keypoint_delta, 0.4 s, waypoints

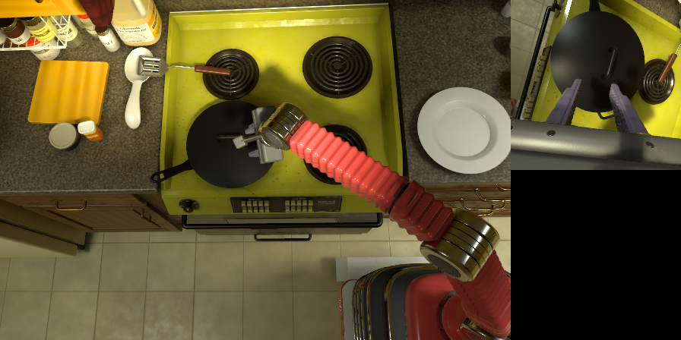R -88 1164 427, -33 92 22, -14 -27 95, 50. Camera 2237, -7 96 29, 100 7 0

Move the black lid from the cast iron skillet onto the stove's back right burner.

R493513537454479486475492490
